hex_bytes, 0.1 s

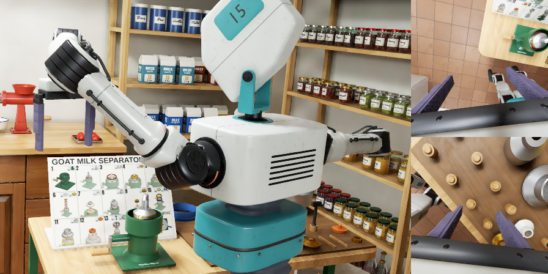R 273 627 1748, 0 100 0, 35 0 94, 82. L -336 322 1371, 0 100 0, 73 0 69, 128. Base. Camera 1530, 2 20 98, 100 -8 0

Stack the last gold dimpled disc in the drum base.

7128B88398008008005C1800800800800800800000800800800
